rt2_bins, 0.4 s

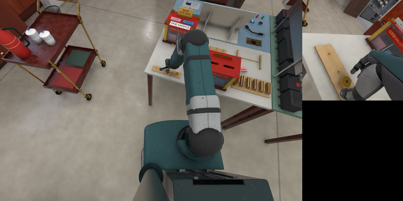R 672 40 837, 0 -2 -100, 100 6 -1, 28, tips 15 17 124, 15 76 125, 6 44 75. Base. Head 0 66. Camera 0 173 1716, 41 0 -91, 0 -100 0

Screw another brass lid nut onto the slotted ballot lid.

0 127 128 118 128 128 128 181 128 128 128 128 128 128 128 128 128 128 128 128 128 128
